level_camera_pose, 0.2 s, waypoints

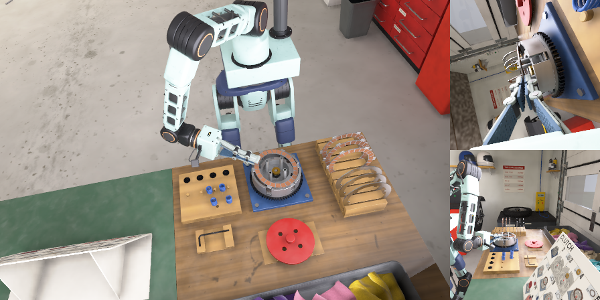R -15 805 601, 91 21 -37, -19 98 8, 2. Base. Camera 903, -10 77 62, 99 13 0
R496701400591521463481598508002 B500500500

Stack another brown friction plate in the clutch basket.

R496702400591521463481598508000
